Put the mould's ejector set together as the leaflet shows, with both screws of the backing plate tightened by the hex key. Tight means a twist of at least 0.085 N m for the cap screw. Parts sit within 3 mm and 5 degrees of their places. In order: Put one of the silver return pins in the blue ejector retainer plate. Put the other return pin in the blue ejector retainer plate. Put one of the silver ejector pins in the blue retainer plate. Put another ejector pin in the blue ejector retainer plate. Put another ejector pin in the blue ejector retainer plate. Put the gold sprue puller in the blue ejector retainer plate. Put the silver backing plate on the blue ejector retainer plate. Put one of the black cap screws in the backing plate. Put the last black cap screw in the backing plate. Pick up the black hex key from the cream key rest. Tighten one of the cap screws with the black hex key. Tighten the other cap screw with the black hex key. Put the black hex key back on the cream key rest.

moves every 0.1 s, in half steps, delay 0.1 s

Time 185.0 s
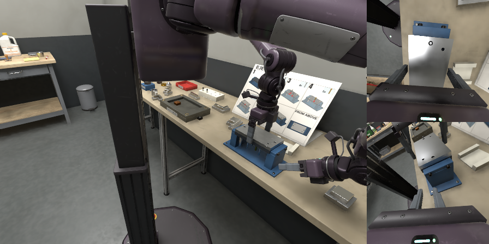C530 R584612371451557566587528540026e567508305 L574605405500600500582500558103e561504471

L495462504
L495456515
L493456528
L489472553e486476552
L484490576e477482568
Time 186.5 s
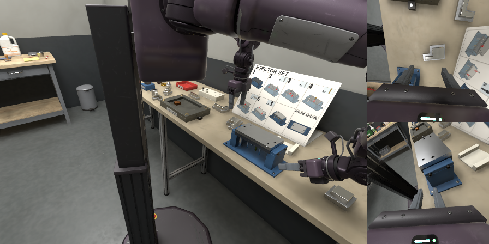C530 R584612371451557566587528540026e567508305 L564596460500600499581500558064e529493517

L480502598502500499500
L479504601
L480504598
L479502597
L479500597
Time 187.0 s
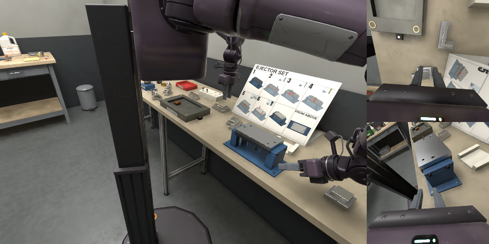C530 R584612371451557566587528540026e567508305 L558597487500600500581500558024e506493527

L480502600
L482504598
L481504596500498500500
L481502596
L478500595
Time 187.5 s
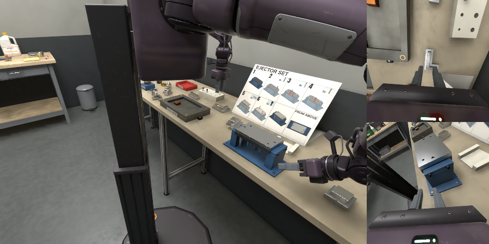C530 R584612371451557566587528540026e567508306 L553598515500600499581500559024e489494529

L478500595
L478502595
L480502594
L482502593
L482502587
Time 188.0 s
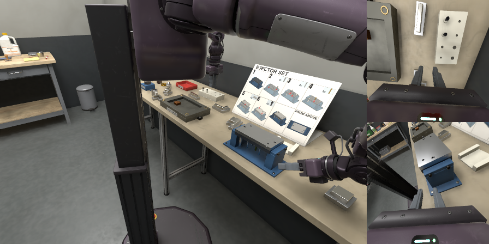C530 R584612371451557566587528540026e567508306 L548599542500600499581500559024e483495529

L481504577
L484512563
L487524547
L492530531
L495532517
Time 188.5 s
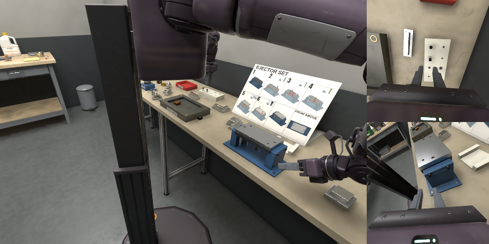C530 R584612371451557566587528540026e567508306 L543603562500600499581500559024e488495529

L498526507
L497518503
L496510501502498499500
L497506499
L497502499
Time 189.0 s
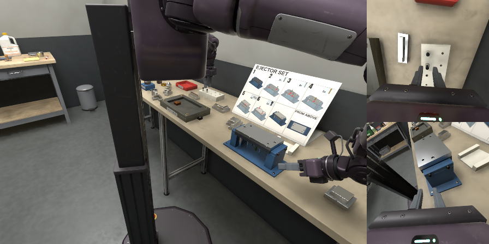C530 R584612371451557566587528540026e567508305 L543610565500600500580500559024e492497529

hold
hold
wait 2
L499496496
L500496494
hold
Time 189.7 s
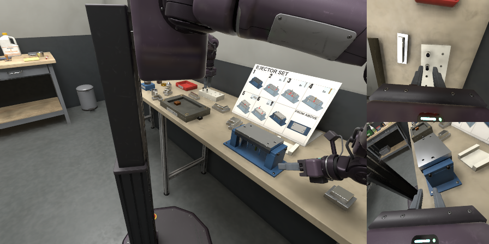C530 R584612371451557566587528540026e567508306 L543610565500600500580500560024e493497529

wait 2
L499498496
L498500494
L498502494
L498504494
L498506494
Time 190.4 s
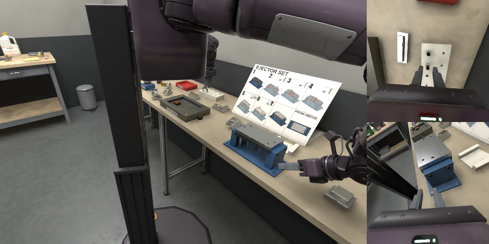C530 R584612371451557566587528540026e567508306 L543611564500600500580500560024e493497529

L498508494
L499508496
L499506498
L499504498
L497504499
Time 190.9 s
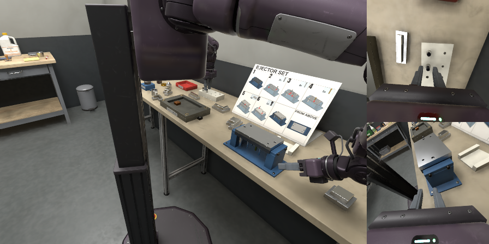C530 R584612371451557566587528540026e567508306 L544613564500600500580500560024e494498529

hold
L497500497
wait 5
L497498499
hold
L497498499
L498498501
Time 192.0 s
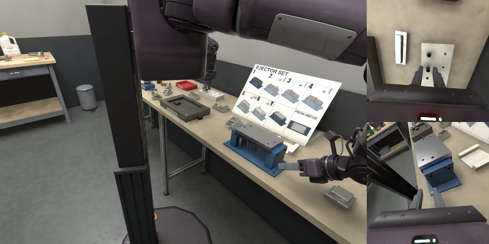C530 R584612371451557566587528540026e567508305 L543614564500600500580500560024e494498529

hold
hold
L497496497
hold
hold
hold
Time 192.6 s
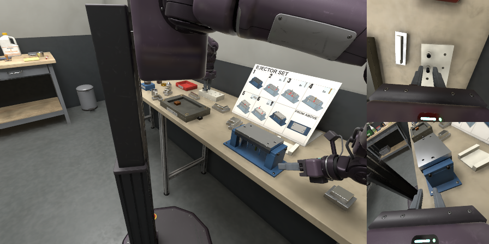C530 R584612371451557566587528540026e567508306 L543614564500600500580500560024e494498529

L499498498500500500476
hold
hold
hold
hold
hold
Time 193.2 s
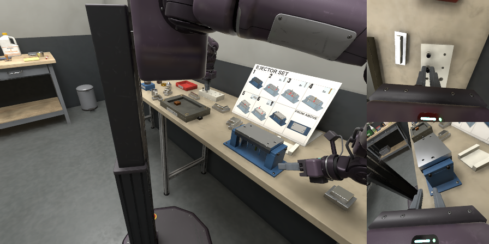C530 R584612371451557566587528540026e567508306 L543614564500600500580500560009e495498529

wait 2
L497494499
L497490499
L497488497
L497486497
L497486499
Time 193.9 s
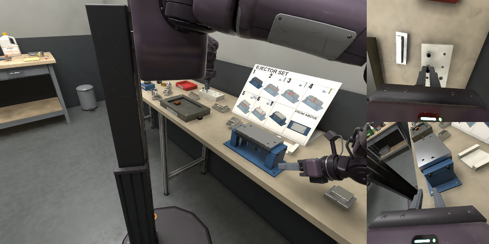C530 R584612371451557566587528540026e567508306 L543613564500600500580500560009e494498529

L499486498
L499486498
L499488496
L499492496
L497494497
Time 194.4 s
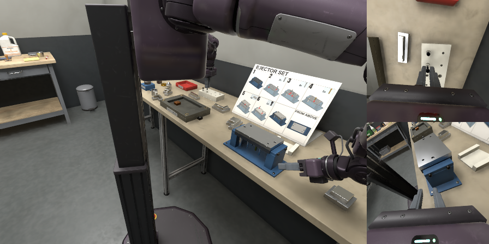C530 R584612371451557566587528540026e567508306 L543610564500600500580500560009e492497529

hold
L499496498
L499496498
hold
hold
L498492494
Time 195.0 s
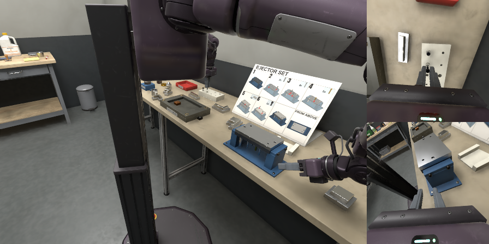C530 R584612371451557566587528540026e567508306 L543609565500600500580500560009e492497529

L497486492
L499478490
L502470482
L504470469500498500500
L506474457500496500500
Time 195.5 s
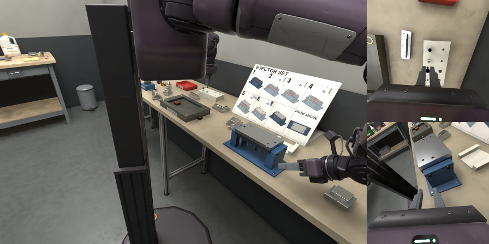C530 R584612371451557566587528540026e567508306 L544604562501600500580500560009e489496529

L507482442501492502500
L511490428500490500500
L512492419500488500500
L512490413498486501500
L511490411498486501500
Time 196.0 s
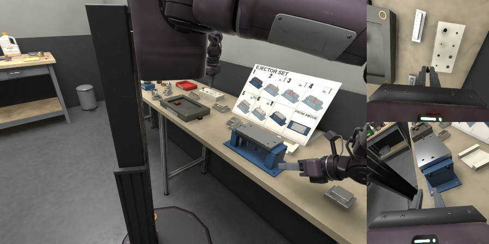C530 R584612371451557566587528540026e567508306 L547601544500600500574500567009e484495529

L510490409500486500500
L510488409500488500500
L511488411500488500500
L509490412500486500500
L510488414498486501500
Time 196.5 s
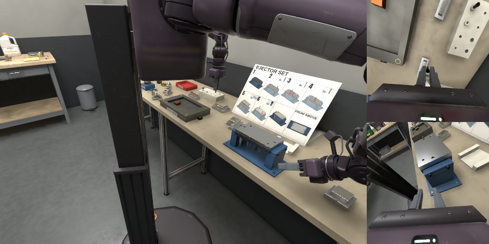C530 R584612371451557566587528540026e567508306 L550598519500600501565500576009e485495529

Re501500504 L511488411498488501500e540496500
L512490409500488500500
L513488412499486498500
L509492412500486500500
L511490411500486500500
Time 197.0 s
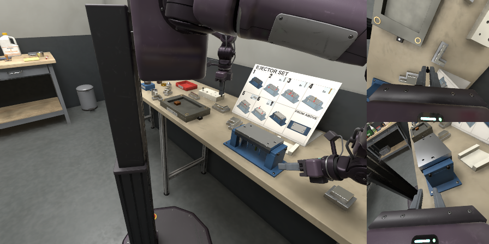C530 R584612371451557566587528540026e567508306 L554596495500600500554500584009e495495529

L513490411498488501500
L513490411498488501500e580496480
L513488411500486500500
L513488412500486500500
L513490412500486500500
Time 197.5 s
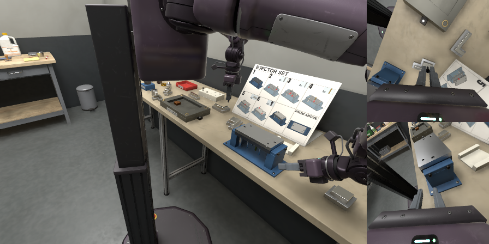C530 R584612371451557566587528540026e567508306 L558593471500600500543500590009e514495525

L514486414500486500500
L512486415498488501500
L512488415497488499500e572498447
L515490416499488498500e576482439
L517494416500490500500e576486426
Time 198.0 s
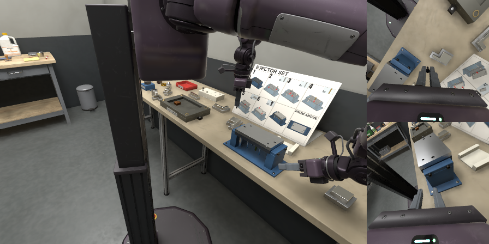C530 R584612371451557566587528540026e567508306 L563590447500600500532500595009e535496513

L518498413500492500500e567504425
L520500412500492500500e559508426
L519500415500492500500
L520500414499492498500
L519502417497494499500
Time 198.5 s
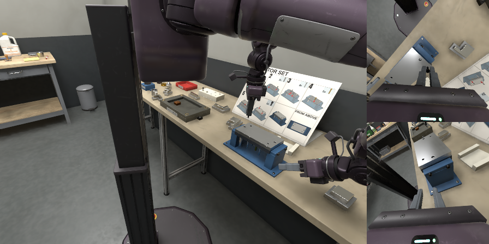C530 R584612371451557566587528540026e567508305 L569590423500600500524500597009e553495492

L520500419498494501500
L519500421500494500500
L515500429499494498500e521500427
L511502441499494498500e514500438
L509502452
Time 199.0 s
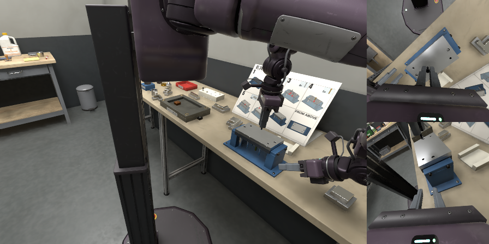C530 R584612371451557566587528540026e567508305 L574591401500600500518500598009e561498471

L507500461497498499500
L506500470497498499500
L506500476500498500500
L503502480500498500500
L501506485
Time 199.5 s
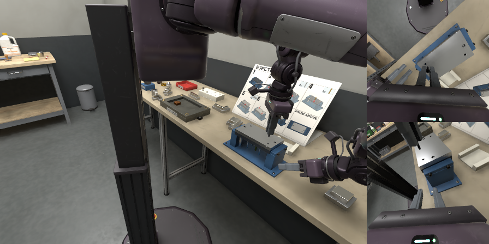C530 R584612371451557566587528540026e567508305 L577591391500600500516500599009e563499460

L499508492
L499510498
L499508503
L497506503500498500500
L496506501
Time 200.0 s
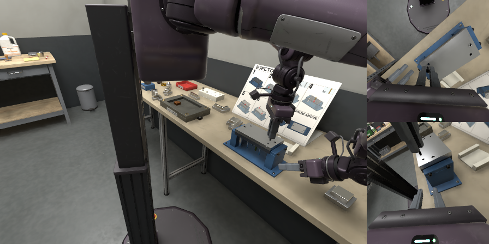C530 R584612371451557566587528540026e567508305 L577594389500600499515501599009e563501458

L496506501
L498504501
L499502503
L497502503
L496502501
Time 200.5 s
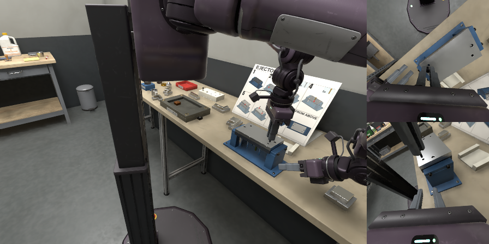C530 R584612371451557566587528540026e567508305 L577595389500600500515500599009e563502457

hold
hold
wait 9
L498500505
L496500506
hold
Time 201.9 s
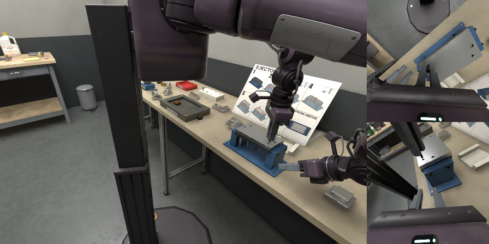C530 R584612371451557566587528540026e567508305 L577596389500600500514500599009e563502457

hold
L497500503
hold
L497500503
L497502503
L495504504
hold
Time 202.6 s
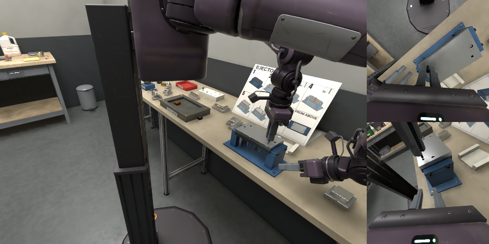C530 R584612371451557566587528540026e567508305 L577597390500600500515500599009e563502458

L497502503
L497502503
hold
L495500504
hold
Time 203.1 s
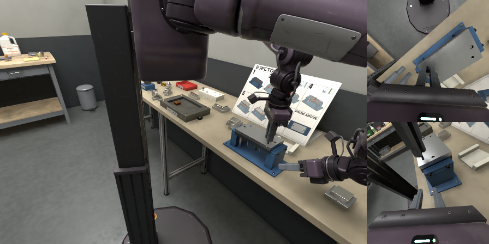C530 R584612371451557566587528540026e567508305 L577597390500600500515500599009e562503458

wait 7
L498500501
hold
L497498499
hold
hold
L498498501
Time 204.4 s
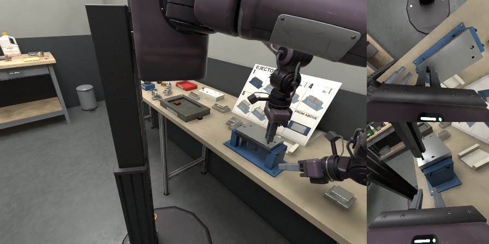C530 R584612371451557566587528540026e567508305 L577597390500600500515500599009e562503458

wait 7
L497500503
hold
L499500503
L499502503
hold
L497500503
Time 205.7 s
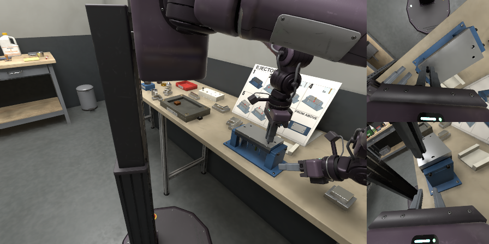C530 R584612371451557566587528540026e567508305 L577598390500600500515500599009e562503458

L497500503
hold
L498500501
L498500501
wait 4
L497500503
hold
L496502501
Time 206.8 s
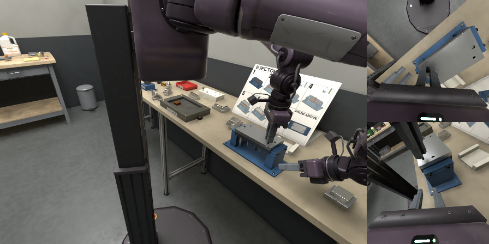C530 R584612371451557566587528540026e567508305 L577599390500600500515500599009e562504458

L496504501
L496504501
L496502501
L496502501
L496502501
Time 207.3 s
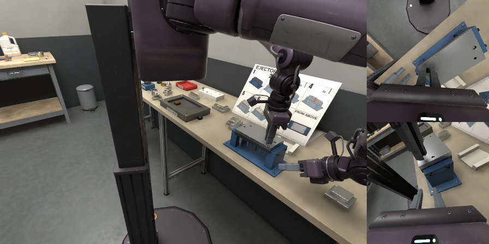C530 R584612371451557566587528540026e567508305 L577600390500600500515500599009e562504458

L496502501
L496502501
L498502501
hold
L497500503
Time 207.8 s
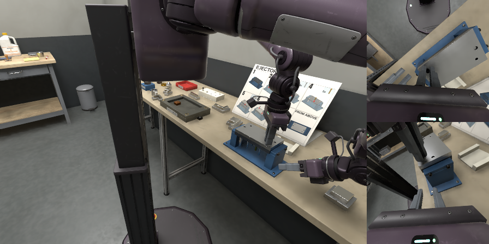C530 R584612371451557566587528540026e567508305 L577601390500600500515500599009e562505457

hold
hold
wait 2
L497502503500508500500
L497502503500516500500
L497502503500524500500
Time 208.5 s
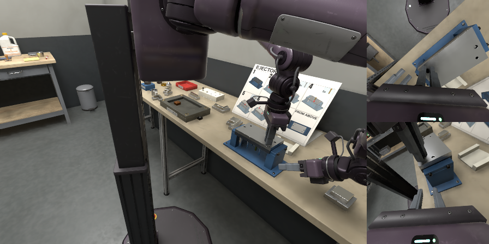C530 R584612371451557566587528540026e567508305 L577601390500600500519500598009e562505457

L497502503502532499500e502486489
L497502503502534499500
L496502501500534500500
L496502501500534500500
L496504501500534500500
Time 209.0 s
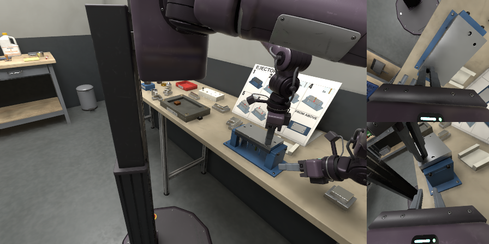C530 R584612371451557566587528541026e567508305 L577601390500600500546500589009e563502456

L496504501500536500500
L496504501500536500500
L496504501500534500500
L496504501500532500500e501490491
L496504501500528500500
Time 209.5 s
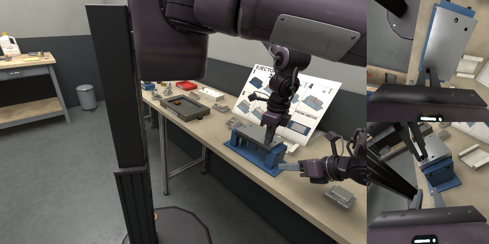C530 R584612371451557566587528541026e567508305 L577601390500600500572500569009e563499455

L496504501500520500500
L496504501500510500500
L496504501500504500500
hold
hold
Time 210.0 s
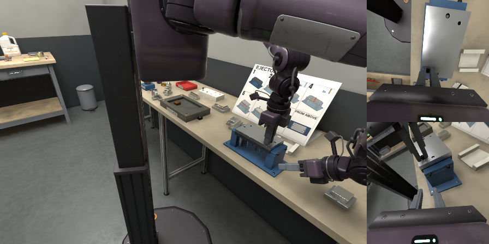C530 R584612371451557566587528540026e567508305 L577601390500600500580499560009e563498455

hold
L496504499500518500500
L496504499500538500500
L496504499498558501500e502480487
L496504499498574501500
L494504500500582500500
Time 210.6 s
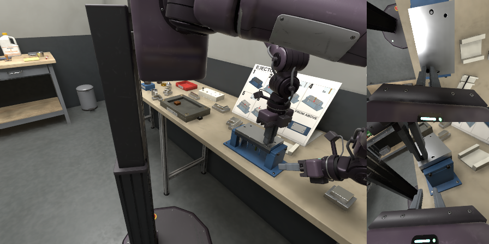C530 R584612371451557566587528540026e567508305 L577601390500600500595500530009e563495453

L494504500500584500500
L494504500500584500500e498472475
L494504500500584500500
L494504500500582500500e498490484
Re501508504 L494504500500582500500e499500492
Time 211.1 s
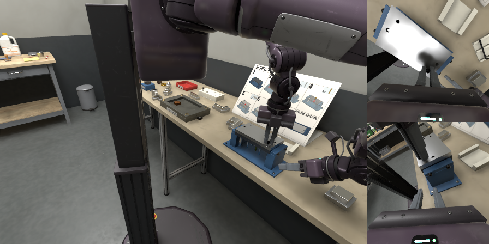C530 R584612371451557566587528540026e567508306 L577601390501600500589499454009e563487449

L492504501500584500500e499506498
L492504501500584500500e499506498
L492504501501584502500e501506496
L492504501501584502500e502510499
L492504503500584500500e501506496
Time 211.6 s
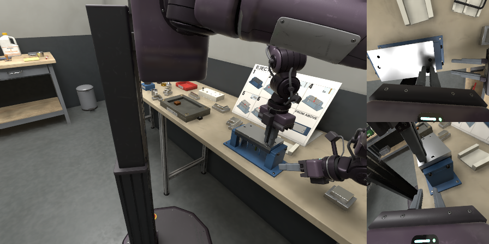C530 R584612371451557566587528540026e567508305 L578601390501600500530500405009e563486448

L491504503500584500500e500502494
L491502503501582502500e500502494
L491502503501582502500e501510502
L492502503501584502500e499504498
L492504503501582502500e500506494
